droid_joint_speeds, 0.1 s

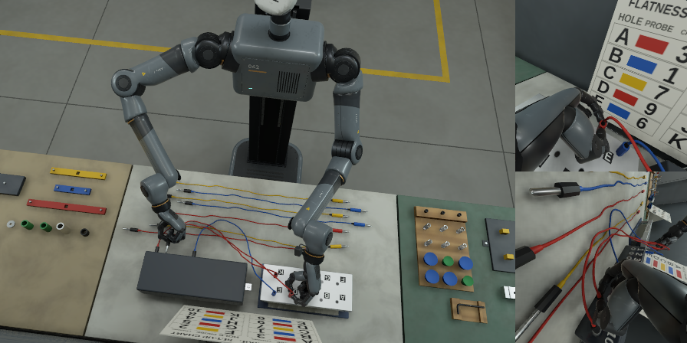R joints 34 72 -66 101 50 -14 -50, 629 -300 37, 72 -23 -65, 11 97 -22, 2, tips 17 31 108, 25 56 109, 6 45 64, -14 42 57. L joints 35 19 -24 75 11 -53 93, 767 139 128, 40 -60 -69, -74 -66 15, 2, tips 17 -32 108, 25 -56 109, 6 -45 64, -14 -43 57. Torso joints 730. Base. Camera 965 23 1394, -44 -3 -90, -12 99 3

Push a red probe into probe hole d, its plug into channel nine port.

[0.20, -0.02, -0.19, -0.12, 0.29, 0.16, -0.17, 1.00, 0.000, 0.000, 0.000, 0.000, 0.000, 0.000, 0.000, 0.000, 0.000, 0.000, 0.000, 0.000, -0.03, -0.03, -0.02, -0.07, -0.05, 0.09, 0.02, 1.00, 0.000, 0.000, 0.000, 0.000, 0.000, 0.000, 0.000, 0.000, 0.000, 0.000, 0.000, 0.000, 0.000, 0.000, 0.000, 0.00]
